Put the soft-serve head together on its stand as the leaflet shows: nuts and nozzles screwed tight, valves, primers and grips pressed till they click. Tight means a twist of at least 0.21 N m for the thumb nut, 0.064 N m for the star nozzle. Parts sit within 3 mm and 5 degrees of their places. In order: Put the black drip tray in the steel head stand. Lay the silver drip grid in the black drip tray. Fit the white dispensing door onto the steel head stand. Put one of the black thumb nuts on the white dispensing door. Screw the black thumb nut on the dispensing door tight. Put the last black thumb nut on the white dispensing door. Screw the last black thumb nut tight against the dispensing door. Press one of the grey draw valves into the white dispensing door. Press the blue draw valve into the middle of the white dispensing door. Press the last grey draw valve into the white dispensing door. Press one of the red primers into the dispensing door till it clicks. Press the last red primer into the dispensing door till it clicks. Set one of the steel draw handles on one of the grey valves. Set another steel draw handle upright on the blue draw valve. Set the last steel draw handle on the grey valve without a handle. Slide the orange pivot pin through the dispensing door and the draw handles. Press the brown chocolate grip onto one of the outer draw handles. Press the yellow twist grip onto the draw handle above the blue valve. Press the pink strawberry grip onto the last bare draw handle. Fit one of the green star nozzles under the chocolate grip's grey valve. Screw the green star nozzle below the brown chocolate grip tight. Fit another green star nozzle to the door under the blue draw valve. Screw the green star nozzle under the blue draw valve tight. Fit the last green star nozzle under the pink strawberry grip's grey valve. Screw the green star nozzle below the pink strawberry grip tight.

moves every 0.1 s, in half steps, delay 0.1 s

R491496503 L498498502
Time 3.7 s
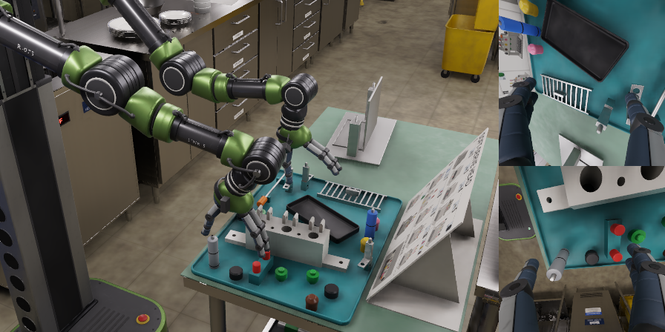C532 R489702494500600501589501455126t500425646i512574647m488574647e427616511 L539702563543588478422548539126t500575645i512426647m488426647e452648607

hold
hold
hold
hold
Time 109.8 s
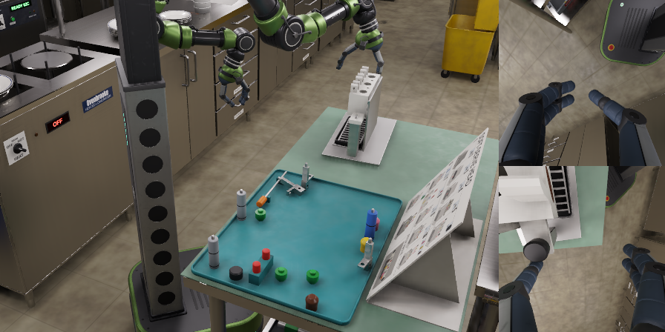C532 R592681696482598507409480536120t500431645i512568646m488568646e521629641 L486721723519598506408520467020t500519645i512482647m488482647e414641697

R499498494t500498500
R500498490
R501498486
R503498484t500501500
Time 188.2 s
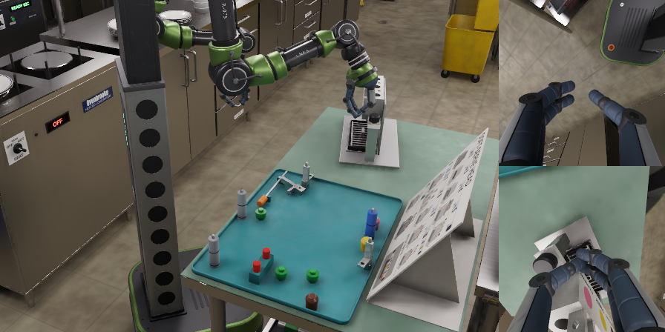C532 R578685622498600500416499554000t500497642i512501645m488501645e485648605 L486721722519598507408520467020t500519645i512482647m488482647e414641697

R498500500500516500500
R498498500
hold
hold
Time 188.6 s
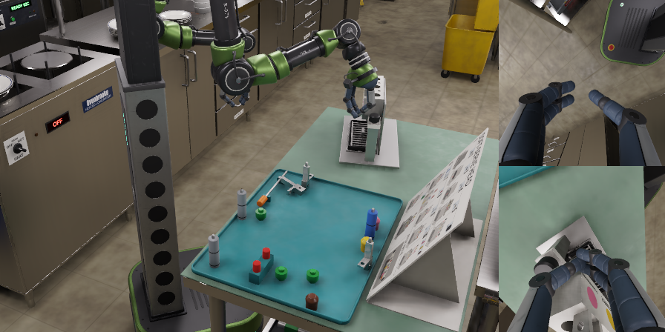C532 R579685622498600500422498562000t500497642i512501645m488501645e486647606 L487721722519598507408520467020t500519645i512482647m488482647e414641697

hold
Rt500513493i500489494m500489494
Rt500500498i500502498m500502498
Rt500484502i500516501m500516501
Rt500477503i500522502m500522502
Ri500519502m500519502
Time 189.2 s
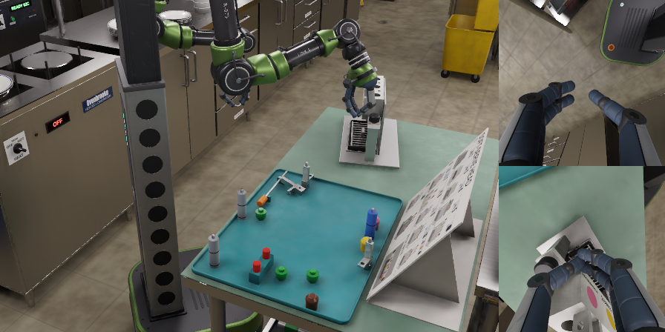C532 R578685622498600500422498562000t500494642i512504644m488504644e486647606 L486721722519598507408520467020t500519645i512482647m488482647e414641697

Rt500485501i500517501m500517501
Rt500492500
Rt500492500
Rt500492501
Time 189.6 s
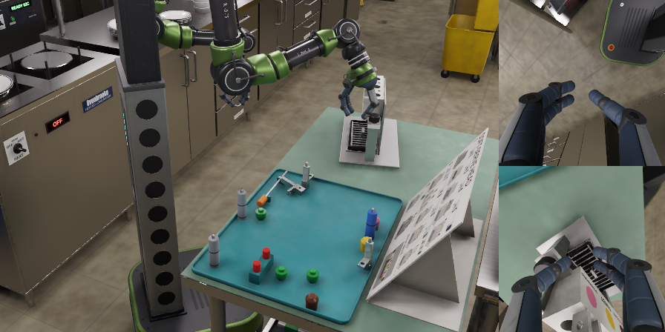C532 R578685622498600500422499562035t500475645i512526646m488526647e486647606 L486721723519598507408520467020t500519645i512482647m488482647e414641697

Rt500492501
R500500498500496500500
R501500496500484500500t500492501
R503500496502472500500t500491502
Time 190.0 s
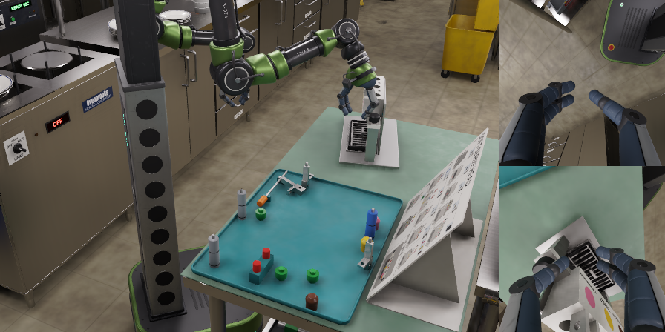C532 R578685622498600500421499561039t500473645i512529647m488529647e486647606 L486721723519598507408520467020t500519645i512482647m488482647e414641698

R503500496502462500500
R504500499502460500500t500491502
R506500499502458500500t500491501
R506500499502458500500t500491501
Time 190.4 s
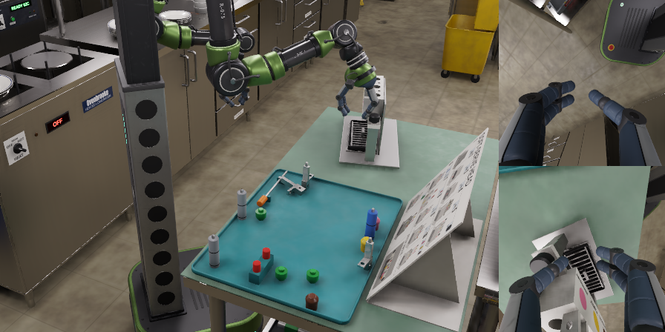C532 R577685622498600500410498544041t500471645i512529647m488529647e483648605 L486721722519598507408520467020t500519645i512482647m488482647e414641697

R504500499502458500500
R503502496502460500500t500491501
R503502496502460500500t500492501
R501500494500464500500
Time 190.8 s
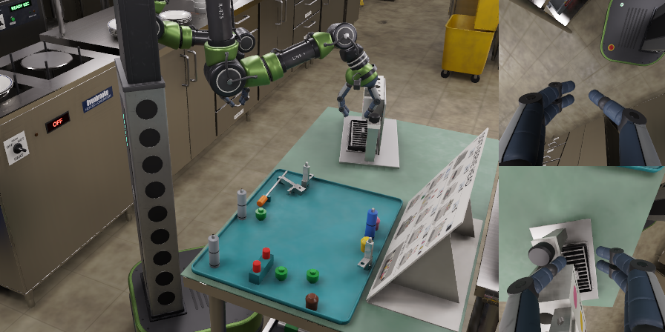C532 R578685622497600500402497522044t500468646i512529647m488529647e481648604 L486721723519598507408520467020t500519645i512482647m488482647e414641697

R501500496500476500500t500496500
Rt500499500
Rt500501500
Rt500502500
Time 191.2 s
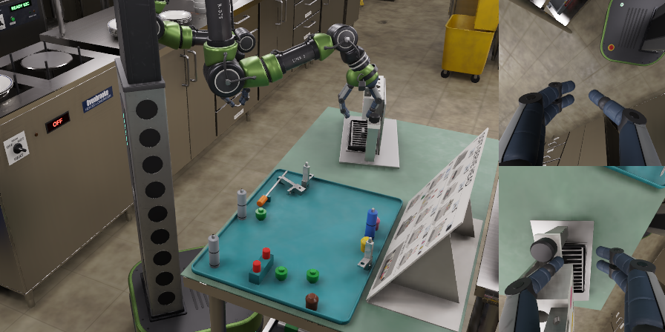C532 R578685622497600500400497508048t500464646i512529647m488529647e480648604 L486721722519598507408520467020t500519645i512482647m488482647e414641697

Rt500503500
Rt500502499i500498500m500498500
Rt500506499i500495500m500495500
R498498500t500506499
Rt500505500i500495500m500495500
Rt500505500i500495500m500495500
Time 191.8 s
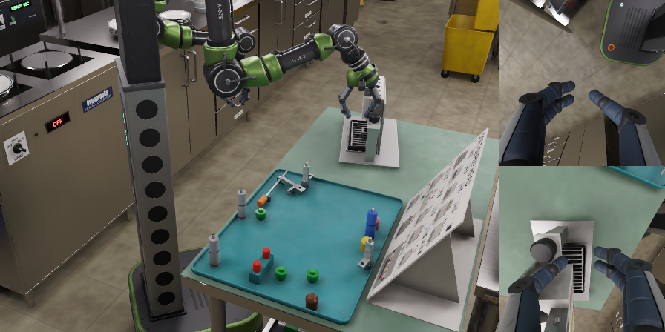C532 R578685622497600500400497508037t500471645i512525646m488525647e480648604 L486721722519598507408520467020t500519645i512482647m488482647e414641697

Rt500505500i500495500m500495500
Rt500505500i500495500m500495500
Rt500505500i500495500m500495500
Rt500505500i500495500m500495500
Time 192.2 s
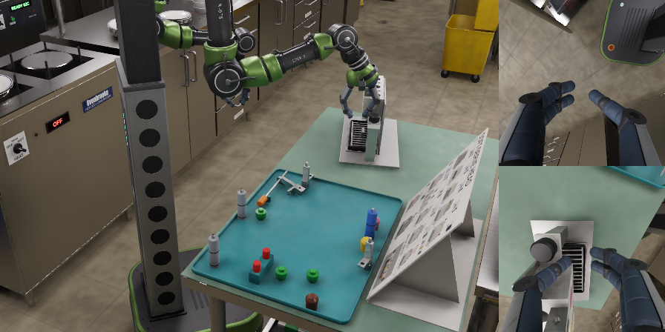C532 R578685622497600500400497508026t500476645i512519646m488519647e480648604 L486721722519598507408520467020t500519645i512482647m488482647e414641697

Rt500505500i500495500m500495500
Rt500505500i500495500m500495500
Rt500505500i500495500m500495500
Rt500505500i500495500m500495500
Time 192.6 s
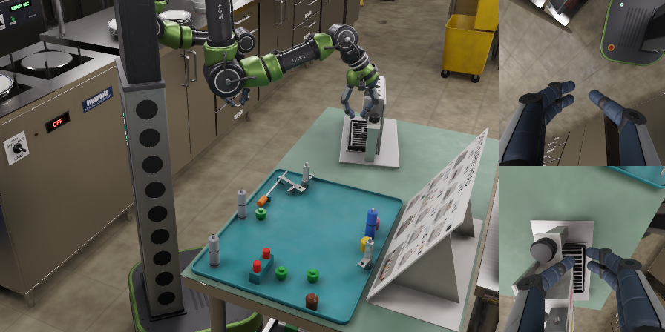C532 R578685622497600500400497508015t500482645i512514647m488514647e480648604 L486721722519598507408520467020t500519645i512482647m488482647e414641697

Rt500505500i500495500m500495500
Rt500505500i500495500m500495500
Rt500505500i500495500m500495500
Rt500505500i500495500m500495500
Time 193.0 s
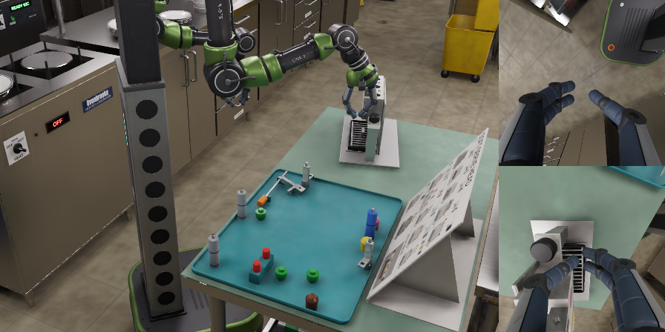C532 R578685622497600500400497508003t500488645i512508647m488508647e480648604 L486721722519598507408520467020t500519645i512482647m488482647e414641697

Rt500505500
Rt500503500i500499500m500499500
Rt500505498i500496498m500496498
Rt500511494i500490495m500490495
R498500500500506500500t500518489i500485492m500485492
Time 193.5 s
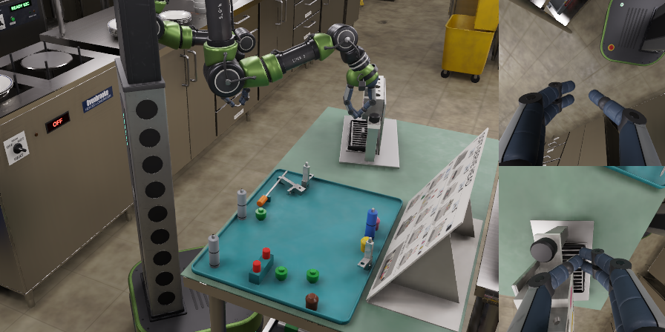C532 R578685622497600500400497508000t500493645i512504647m488504647e480648604 L486721722519598507408520467020t500519645i512482647m488482647e414641697

R498500500500514500500t500519489i500484492m500484492
R498500500500518500500t500517490
R498498500500522500500t500516491
R498498500500522500500
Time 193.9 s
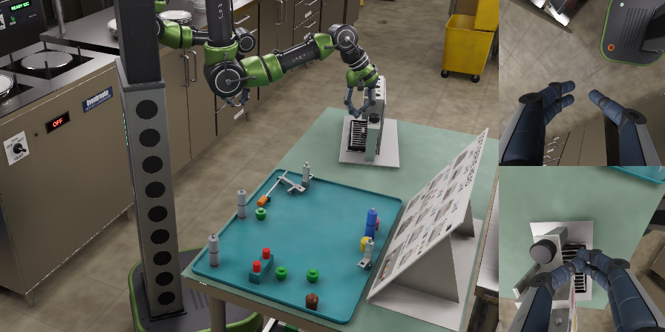C532 R578685622497600500401497514000t500497643i512501645m488501645e481648604 L486721722519598507408520467020t500519645i512482647m488482647e414641697

R498498500498522500500
R498498500498522500500
R498500500500522500500
R498500500500522500500
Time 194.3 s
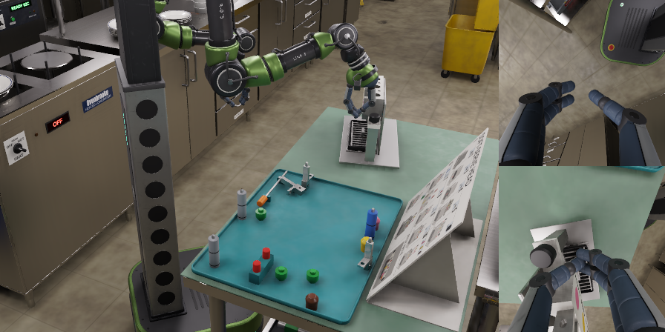C532 R578685622497600500404497527000t500497643i512501645m488501645e482648604 L486721722519598507408520467020t500519645i512482647m488482647e414641697

R498500500500522500500
R498498500498522500500
R498498500498522500500
R498498502498522500500
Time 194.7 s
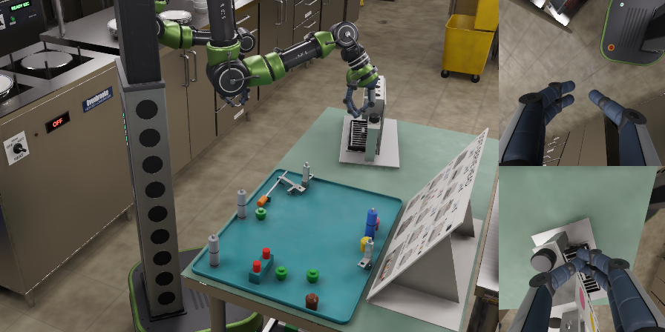C532 R578685622497600500408497540000t500497643i512501645m488501645e483648604 L486721722519598507408520467020t500519645i512482647m488482647e414641697

R498498502500522500500
R498500500500522500500
R498500500500522500500
R496500499500522500500
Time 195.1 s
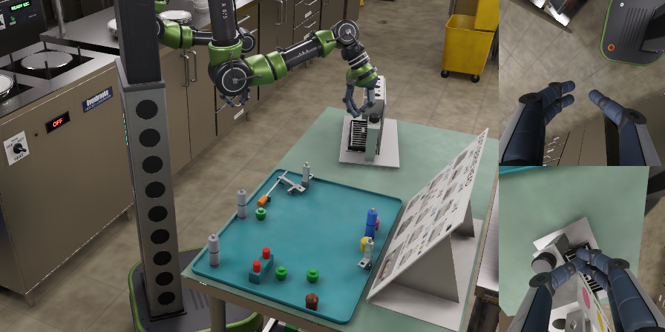C532 R578685622497600500414498551000t500497643i512501645m488501645e484648605 L486721722519598507408520467020t500519645i512482647m488482647e414641697

R496500499500522500500
R498498500498516500500
R498498500
hold
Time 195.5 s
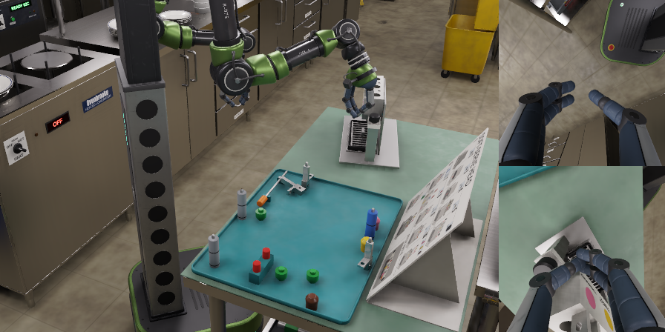C532 R578685622497600500421498562000t500497643i512501645m488501645e486647606 L486721722519598507408520467020t500519645i512482647m488482647e414641697

hold
Ri500487493m500487493
Rt500509495i500494496m500494496
Rt500491500i500511500m500511500
Rt500481502i500519501m500519501
Rt500475503i500525502m500525502
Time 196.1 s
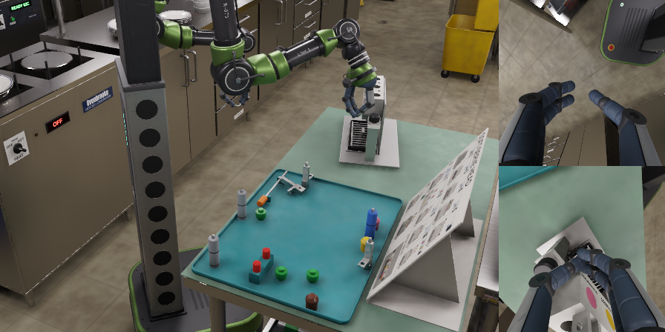C532 R578685622497600499422498563000t500496643i512503645m488503645e486647606 L486721722519598507408520467020t500519645i512482647m488482647e414641697

Rt500479503i500521502m500521502
hold
Rt500495500
Rt500496500
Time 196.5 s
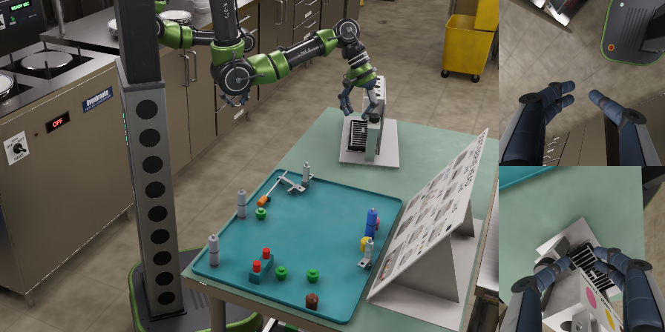C532 R578685622497600499422498563037t500473645i512527647m488527647e486647606 L486721722519598507408520467020t500519645i512482647m488482647e414641697

Rt500496500
Rt500495501
R500500498502490500500
R500500498502476500500
R502500498502466500500t500494501
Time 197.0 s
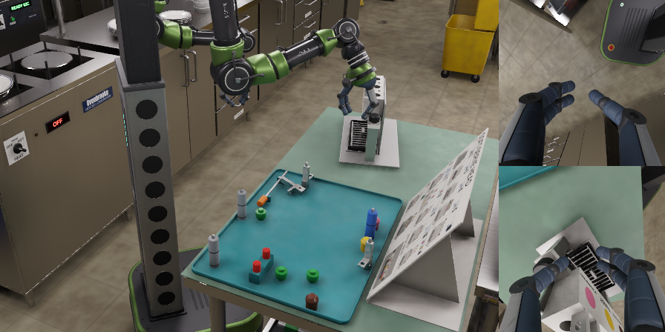C532 R578685622497600500421498562040t500472645i512529647m488529647e486647606 L486721723519598507408520467020t500519645i512482647m488482647e414641697

R504502499502460500500
R506504499502460500500
R506504499502458500500t500493501
R506504499502458500500
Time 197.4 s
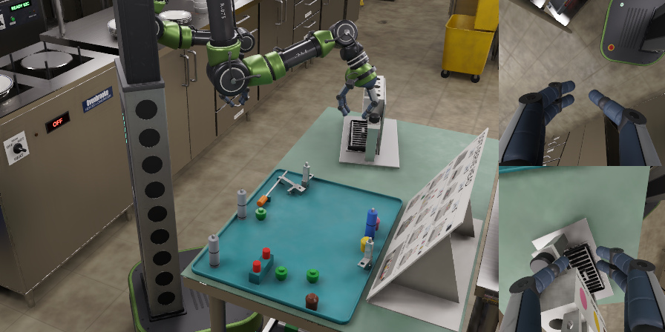C532 R577685622497600500410498544040t500472645i512529647m488529647e483648605 L486721722519598507408520467020t500519645i512482647m488482647e414641697

R506502499502458500500t500492501
R504502499502460500500
R503502496502460498500t500493500
R501502496502470498500
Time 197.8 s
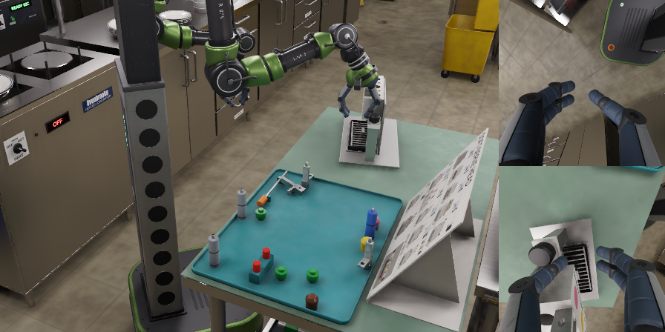C532 R578685622497600500402497522043t500469646i512529647m488529647e481648604 L486721723519598507408520467020t500519645i512482647m488482647e414641697

R500500498t500497500
R498500500500494500500t500499500
R498498500t500501500
Rt500504500
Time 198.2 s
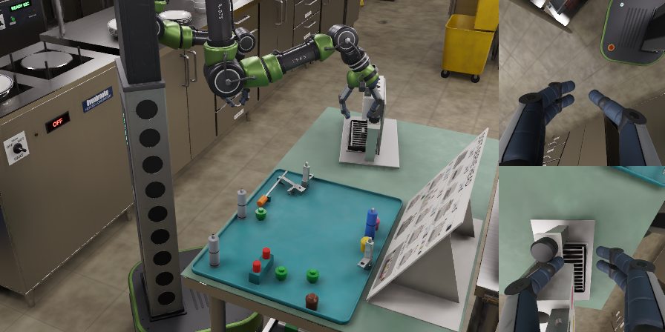C532 R579685622498600500400498509048t500465646i512529647m488529647e480648604 L486721722519598507408520467020t500519645i512482647m488482647e414641697

Rt500505500
hold
Rt500505500i500495500m500495500
Rt500505500
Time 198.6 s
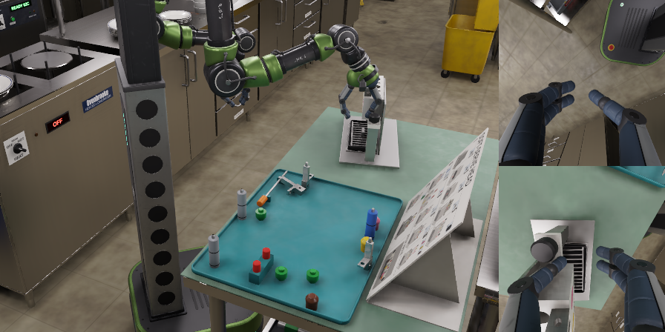C532 R579685622497600500400497508043t500469646i512529647m488529647e481648604 L486721722519598507408520467020t500519645i512482647m488482647e414641697

R498500500t500505500i500495500m500495500
Rt500505500i500495500m500495500
Rt500505500i500495500m500495500
Rt500505500i500495500m500495500
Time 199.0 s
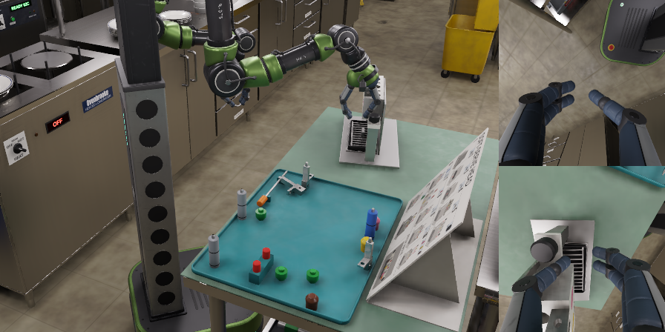C532 R579685622497600500400497508031t500475646i512523647m488523647e481648604 L486721722519598507408520467020t500519645i512482647m488482647e414641697

Rt500505500i500495500m500495500
Rt500505500i500495500m500495500
Rt500505500i500495500m500495500
Rt500505500i500495500m500495500
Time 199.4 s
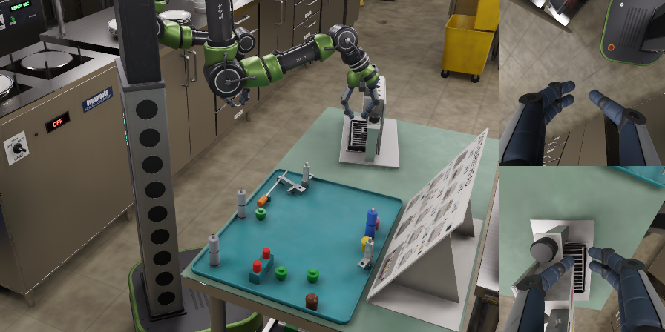C532 R579685622497600500400497508019t500481646i512517647m488517647e480648604 L486721722519598507408520467020t500519645i512482647m488482647e414641697

Rt500505500i500495500m500495500
Rt500505500i500495500m500495500
Rt500505500i500495500m500495500
Rt500505500i500495500m500495500
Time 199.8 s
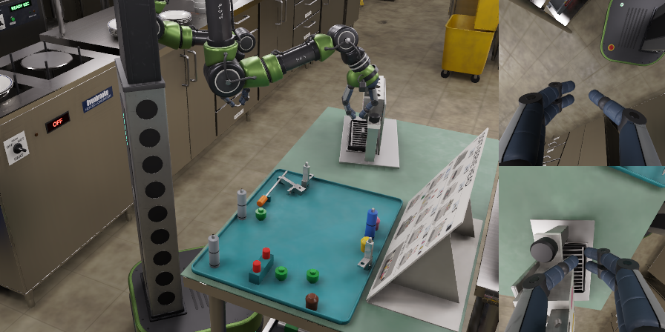C532 R579685622497600500400497508008t500487646i512511647m488511647e480648604 L486721722519598507408520467020t500519645i512482647m488482647e414641697

Rt500506500i500494500m500494500
Rt500506500i500495500m500495500
Rt500505498i500496498m500496498
Rt500512494i500490496m500490496
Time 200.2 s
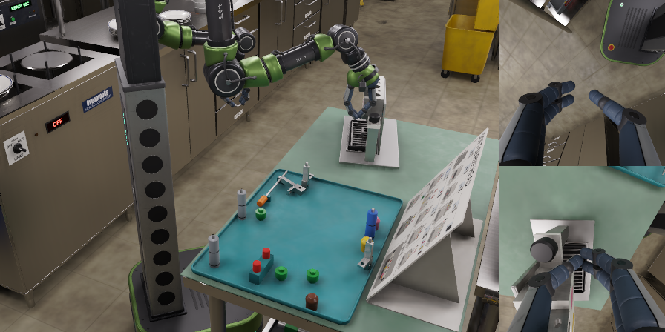C532 R579685622497600500400497508000t500494646i512506647m488506647e480648604 L486721722519598507408520467020t500519645i512482647m488482647e414641697

R498498500500504500500t500518490i500485493m500485493
R498498500500510500500t500520489i500483492m500483492
R498498500500516500500i500485492m500485492
R498498500500520500500t500516491i500487493m500487493
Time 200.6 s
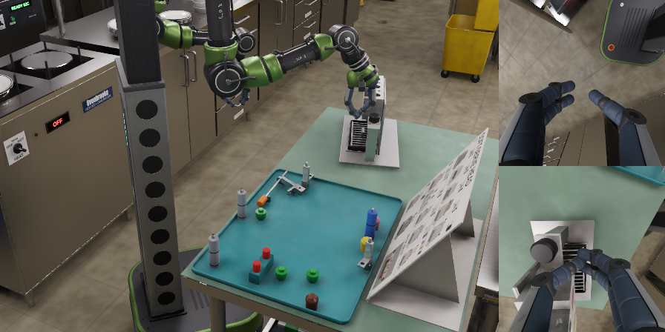C532 R579685622497600500401497512000t500498643i512502645m488502645e481648604 L486721722519598507408520467020t500519645i512482647m488482647e414641697

R498498500500522500500t500514492i500488494m500488494
R498498500500522500500
R498498500498522500500
R496500499498522500500
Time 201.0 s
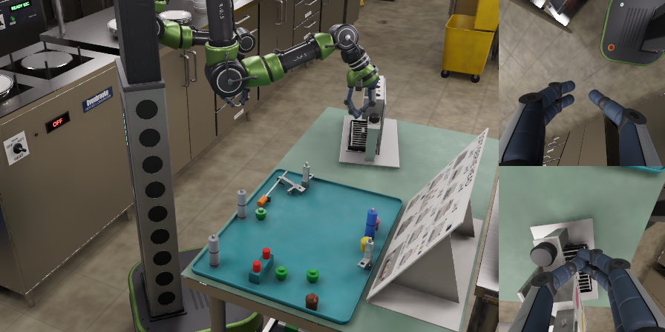C532 R579685622498600501403497524000t500498643i512502645m488502645e481648604 L486721722519598507408520467020t500519645i512482647m488482647e414641697

R496500499498522500500
R498500500500522500500
R498498500500522500500
R498498500500522500500
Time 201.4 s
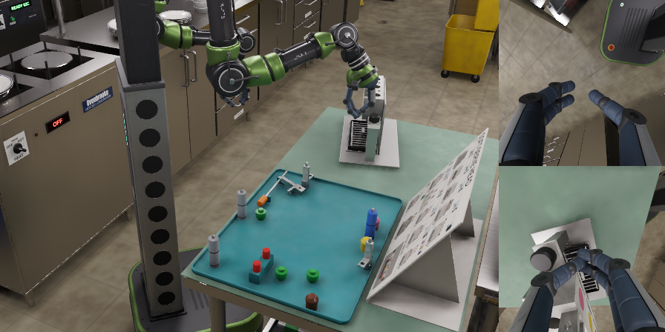C532 R578685622498600500407498537000t500498643i512502645m488502645e482648604 L486721722519598507408520467020t500519645i512482647m488482647e414641697

R498498500500522500500
R498498500500522500500
R498498498498522500500
R496498497498522500500
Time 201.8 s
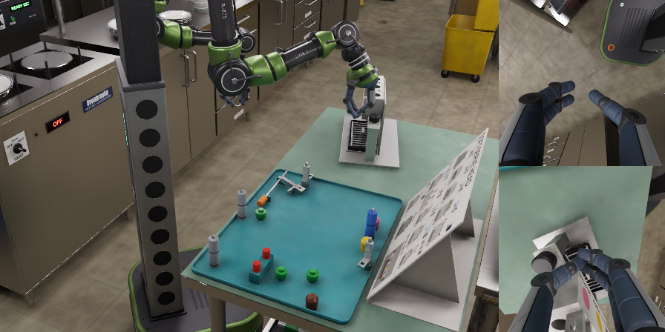C532 R578685622498600501413498549000t500498643i512502645m488502645e484648605 L486721722519598507408520467020t500519645i512482647m488482647e414641697

R496500499498522500500
R498500500500522502500
R498500500500520502500
hold
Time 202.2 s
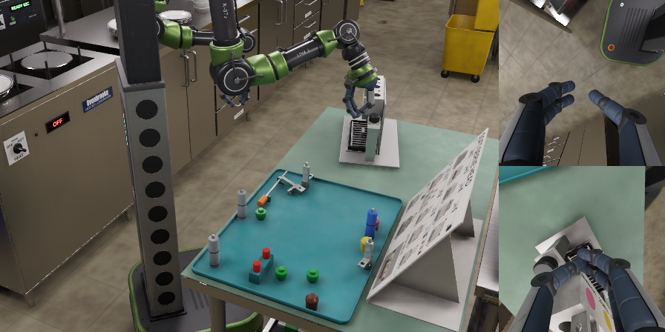C532 R578685622497600500420498560000t500498643i512502645m488502645e485647605 L486721722519598507408520467020t500519645i512482647m488482647e414641697

hold
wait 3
Rt500512493i500490495m500490495
Rt500499498i500502499m500502499
Rt500485501i500516501m500516501
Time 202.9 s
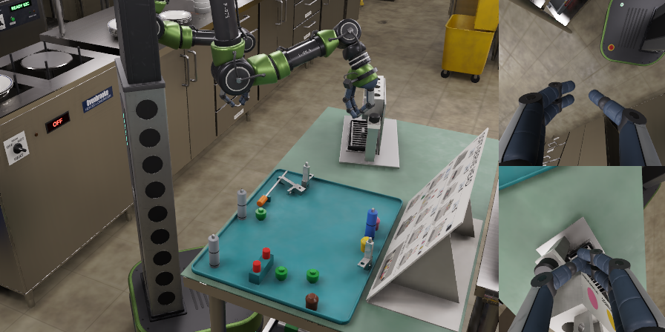C532 R578685622497600500422498563000t500498643i512502645m488502645e486647606 L486721722519598507408520467020t500519645i512482647m488482647e414641697

Rt500474502i500522501m500522501
hold
Rt500484502i500516501m500516501
hold
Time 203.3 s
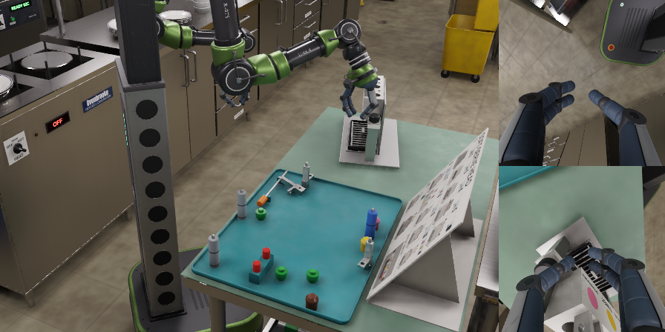C532 R578685622497600500422497563025t500478645i512520646m488520646e486647606 L486721722519598507408520467020t500519645i512482647m488482647e414641697

Rt500492501
Rt500492500i500502500m500502500
Rt500492500
Rt500491501
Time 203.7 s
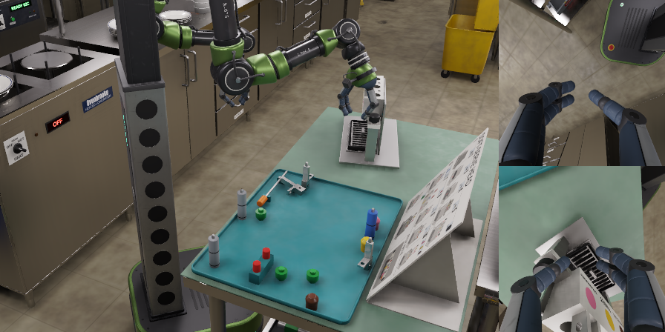C532 R578685622497600500422498563038t500473645i512529647m488529647e486647606 L486721723519598507408520467020t500519645i512482647m488482647e414641697

Rt500491501
R503500496500496498500t500491501
R503500496500484498500t500490501
R503500496502470498500
R504500499502462500500t500490501
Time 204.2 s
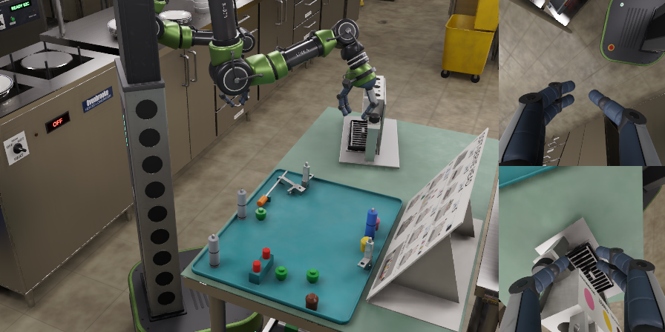C532 R577685622498600500419498559040t500472645i512529647m488529647e485647605 L486721723519598507408520467020t500519645i512482647m488482647e414641698

R506500501502460500500t500490501
R508502501502458500500
R508502501502458498500t500490502
R508504499502458498500
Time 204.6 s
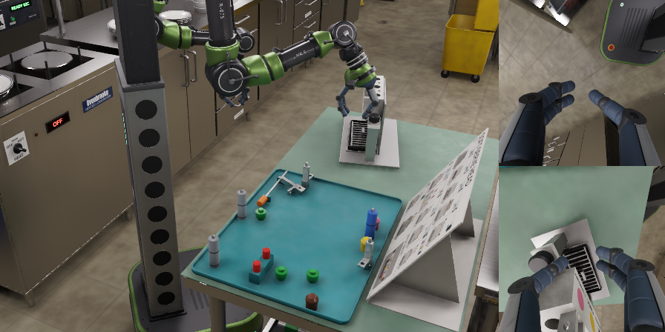C532 R577685622498600500408498539041t500471645i512529647m488529647e483648604 L486721722519598507408520467020t500519645i512482647m488482647e414641697

R506504499502458500500
R505502497500460500500t500491501
R503500496500464500500
Rt500496500
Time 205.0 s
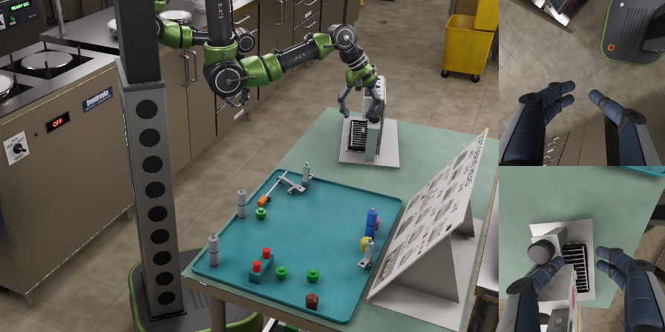C532 R578685623498600500401498516047t500464647i512529647m488529647e481648604 L486721723519598507408520467020t500519645i512482647m488482647e414641697

Rt500500499
Rt500506499
Rt500508499
hold
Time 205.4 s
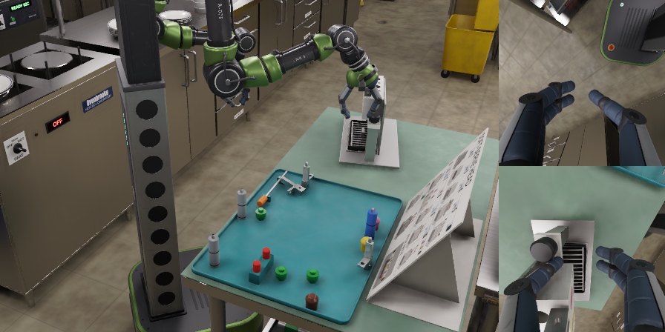C532 R578685622498600500400498509047t500465646i512529647m488529647e480648604 L487721722519598507408520467020t500519645i512482647m488482647e414641697

hold
hold
Rt500505500i500495500m500495500
hold
Rt500505500i500494500m500494500
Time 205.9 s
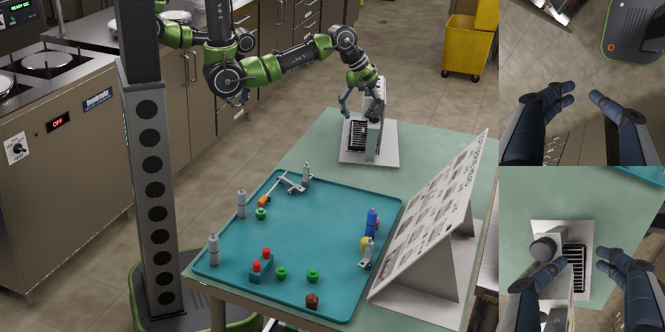C532 R578685622498600500400498509041t500470645i512528647m488528647e480648603 L486721722519598507408520467020t500519645i512482647m488482647e414641697

Rt500505500i500494500m500494500
Rt500505500i500494500m500494500
Rt500505500i500494500m500494500
Rt500505500i500494500m500494500
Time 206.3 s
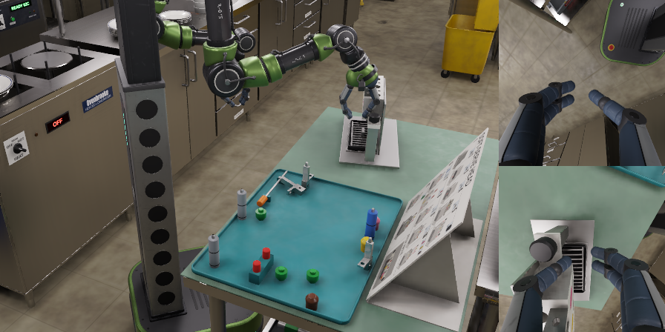C532 R578685622498600500400498509027t500477645i512521647m488521647e480648604 L486721722519598507408520467020t500519645i512482647m488482647e414641697

Rt500505500i500494500m500494500
Rt500505500i500494500m500494500
Rt500505500i500494500m500494500
Rt500505500i500494500m500494500
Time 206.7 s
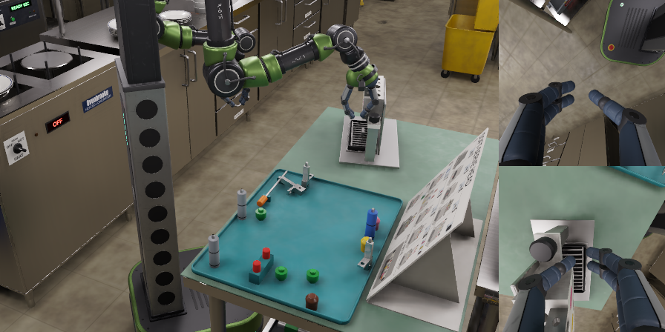C532 R578685622498600500400498509014t500483645i512514647m488514647e480648604 L486721722519598507408520467020t500519645i512482647m488482647e414641697

Rt500505500i500494500m500494500
Rt500505500i500494500m500494500
Rt500505500m500495499
Rt500505500i500497499
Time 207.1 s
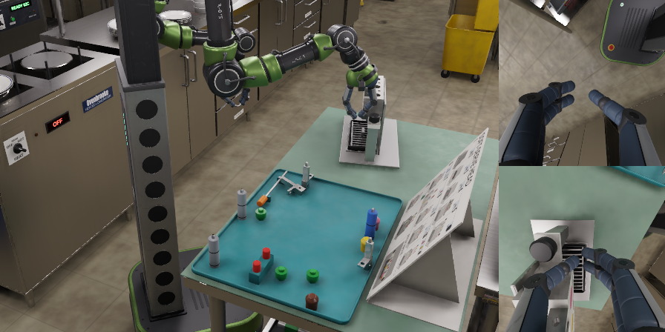C532 R578685622498600500400498509002t500489645i512507647m488507647e480648604 L486721722519598507408520467020t500519645i512482647m488482647e414641697

Rt500505500m500498500
R498500500500502500500t500504498i500495498m500496499
R496500499500508500500t500510494i500490496m500490496
R496500499500516500500t500517490i500485493m500485492
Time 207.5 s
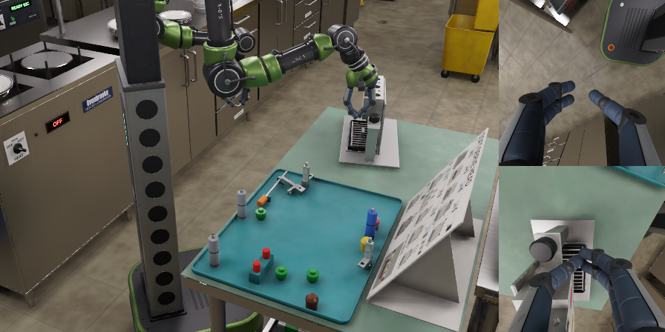C532 R578685622498600500400498509000t500494645i512504646m488504647e480648604 L486721722519598507408520467020t500519645i512482647m488482647e414641697

R498498500500520500500t500519489i500484492m500484491
R498498500500522500500i500486492m500486492
R498498500500522500500t500516491
R498500500500522500500
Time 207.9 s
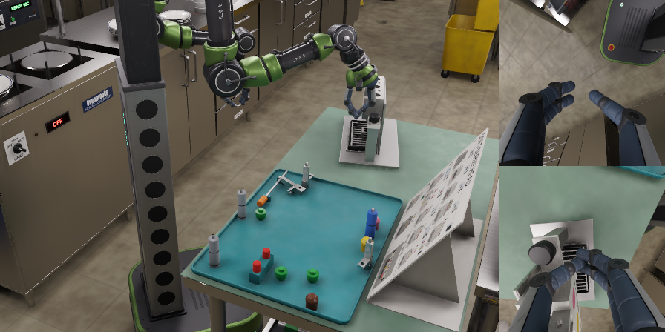C532 R578685622498600500402498519000t500497643i512501645m488501645e481648604 L486721722519598507408520467020t500519645i512482647m488482647e414641697

R498500500500522500500i500487493
R498498498498522500500
R498498500498522500500
R498498500500522500500
